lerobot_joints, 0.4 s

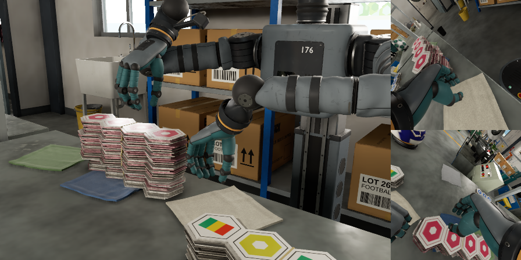R joints 74 55 -45 124 63 -105 58, 433 -199 216, 0 0 -100, 100 -9 0, 30, tips 15 25 124, 21 69 126, 4 69 125, -12 70 122, -27 72 109. L joints 81 26 -89 100 102 -56 -35, 364 -56 66, 0 0 -100, 22 98 0, 25, tips 15 -27 124, 21 -67 126, 4 -66 125, -12 -67 122, -27 -70 109. Torso joints 651. Camera 960 382 369, -74 -62 -27, -64 77 0
{"right_j1.pos": 73.9, "right_j2.pos": 54.6, "right_j3.pos": -45.3, "right_j4.pos": 123.6, "right_j5.pos": 63.5, "right_j6.pos": -105.4, "right_j7.pos": 58.2, "right_grip.pos": 31, "right_thumb_x.pos": 15.1, "right_thumb_y.pos": 24.7, "right_thumb_z.pos": 124.5, "right_index_x.pos": 21.0, "right_index_y.pos": 69.3, "right_index_z.pos": 125.6, "right_middle_x.pos": 4.0, "right_middle_y.pos": 69.3, "right_middle_z.pos": 125.2, "right_ring_x.pos": -12.4, "right_ring_y.pos": 69.7, "right_ring_z.pos": 121.7, "right_little_x.pos": -27.4, "right_little_y.pos": 71.7, "right_little_z.pos": 109.3, "left_j1.pos": 81.3, "left_j2.pos": 25.6, "left_j3.pos": -89.5, "left_j4.pos": 99.6, "left_j5.pos": 101.9, "left_j6.pos": -56.3, "left_j7.pos": -35.1, "left_grip.pos": 26, "left_thumb_x.pos": 15.0, "left_thumb_y.pos": -27.0, "left_thumb_z.pos": 124.5, "left_index_x.pos": 21.0, "left_index_y.pos": -66.6, "left_index_z.pos": 125.5, "left_middle_x.pos": 4.1, "left_middle_y.pos": -66.5, "left_middle_z.pos": 125.4, "left_ring_x.pos": -12.5, "left_ring_y.pos": -67.3, "left_ring_z.pos": 121.6, "left_little_x.pos": -27.4, "left_little_y.pos": -69.7, "left_little_z.pos": 109.3, "t1.pos": 651.0}

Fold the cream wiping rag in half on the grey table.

{"right_j1.pos": 73.6, "right_j2.pos": 54.6, "right_j3.pos": -45.5, "right_j4.pos": 123.6, "right_j5.pos": 63.2, "right_j6.pos": -105.1, "right_j7.pos": 58.2, "right_grip.pos": 31, "right_thumb_x.pos": 15.3, "right_thumb_y.pos": 24.3, "right_thumb_z.pos": 124.5, "right_index_x.pos": 20.9, "right_index_y.pos": 69.5, "right_index_z.pos": 125.7, "right_middle_x.pos": 4.1, "right_middle_y.pos": 68.9, "right_middle_z.pos": 125.4, "right_ring_x.pos": -12.5, "right_ring_y.pos": 69.6, "right_ring_z.pos": 121.8, "right_little_x.pos": -27.2, "right_little_y.pos": 72.1, "right_little_z.pos": 109.5, "left_j1.pos": 79.4, "left_j2.pos": 22.7, "left_j3.pos": -93.0, "left_j4.pos": 97.6, "left_j5.pos": 100.2, "left_j6.pos": -52.6, "left_j7.pos": -36.0, "left_grip.pos": 25, "left_thumb_x.pos": 15.1, "left_thumb_y.pos": -27.1, "left_thumb_z.pos": 124.5, "left_index_x.pos": 21.0, "left_index_y.pos": -66.1, "left_index_z.pos": 125.7, "left_middle_x.pos": 4.1, "left_middle_y.pos": -66.5, "left_middle_z.pos": 125.4, "left_ring_x.pos": -12.5, "left_ring_y.pos": -67.2, "left_ring_z.pos": 121.7, "left_little_x.pos": -27.3, "left_little_y.pos": -69.6, "left_little_z.pos": 109.3, "t1.pos": 652.8}
